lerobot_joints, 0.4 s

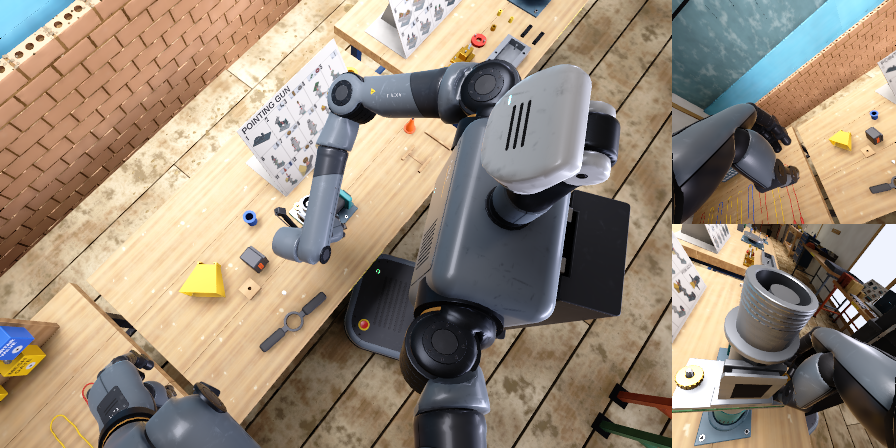R joints 60 20 -97 93 82 -97 -125, 348 -52 184, 11 -14 -98, -78 -63 0, 17, tips 17 31 123, 25 64 124, 6 64 124, -13 41 58. L joints 83 124 -66 128 115 -59 6, 472 368 659, 0 0 -100, -94 34 0, 32, tips 17 -23 124, 26 -71 125, 6 -71 124, -13 -40 66. Torso joints 879. Base. Camera 229 252 1302, 8 -28 -96, -96 -28 0
{"right_j1.pos": 59.5, "right_j2.pos": 19.6, "right_j3.pos": -97.0, "right_j4.pos": 92.6, "right_j5.pos": 82.3, "right_j6.pos": -97.0, "right_j7.pos": -125.2, "right_grip.pos": 17, "right_thumb_x.pos": 17.0, "right_thumb_y.pos": 30.8, "right_thumb_z.pos": 123.4, "right_index_x.pos": 25.1, "right_index_y.pos": 64.2, "right_index_z.pos": 124.3, "right_middle_x.pos": 5.6, "right_middle_y.pos": 63.8, "right_middle_z.pos": 124.1, "right_ring_x.pos": -13.4, "right_ring_y.pos": 40.9, "right_ring_z.pos": 58.0, "left_j1.pos": 83.2, "left_j2.pos": 123.9, "left_j3.pos": -65.8, "left_j4.pos": 127.5, "left_j5.pos": 114.8, "left_j6.pos": -58.7, "left_j7.pos": 6.1, "left_grip.pos": 33, "left_thumb_x.pos": 17.0, "left_thumb_y.pos": -23.0, "left_thumb_z.pos": 123.7, "left_index_x.pos": 25.7, "left_index_y.pos": -71.4, "left_index_z.pos": 125.0, "left_middle_x.pos": 5.6, "left_middle_y.pos": -70.7, "left_middle_z.pos": 124.4, "left_ring_x.pos": -13.1, "left_ring_y.pos": -40.2, "left_ring_z.pos": 66.4, "t1.pos": 878.9, "forward.pos": 0.0, "left.pos": 0.0, "turn_left.pos": 0.0}

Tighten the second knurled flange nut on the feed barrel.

{"right_j1.pos": 64.8, "right_j2.pos": 17.8, "right_j3.pos": -108.5, "right_j4.pos": 101.3, "right_j5.pos": 69.6, "right_j6.pos": -97.8, "right_j7.pos": -142.5, "right_grip.pos": 24, "right_thumb_x.pos": 16.7, "right_thumb_y.pos": 27.5, "right_thumb_z.pos": 122.8, "right_index_x.pos": 25.2, "right_index_y.pos": 68.4, "right_index_z.pos": 124.4, "right_middle_x.pos": 5.6, "right_middle_y.pos": 66.9, "right_middle_z.pos": 124.2, "right_ring_x.pos": -13.4, "right_ring_y.pos": 40.0, "right_ring_z.pos": 59.1, "left_j1.pos": 83.2, "left_j2.pos": 123.8, "left_j3.pos": -65.7, "left_j4.pos": 127.6, "left_j5.pos": 114.7, "left_j6.pos": -58.8, "left_j7.pos": 6.3, "left_grip.pos": 33, "left_thumb_x.pos": 17.0, "left_thumb_y.pos": -23.1, "left_thumb_z.pos": 123.7, "left_index_x.pos": 25.6, "left_index_y.pos": -71.9, "left_index_z.pos": 124.9, "left_middle_x.pos": 5.6, "left_middle_y.pos": -70.7, "left_middle_z.pos": 124.4, "left_ring_x.pos": -13.2, "left_ring_y.pos": -40.2, "left_ring_z.pos": 66.5, "t1.pos": 878.9, "forward.pos": -0.1, "left.pos": 0.0, "turn_left.pos": 0.0}
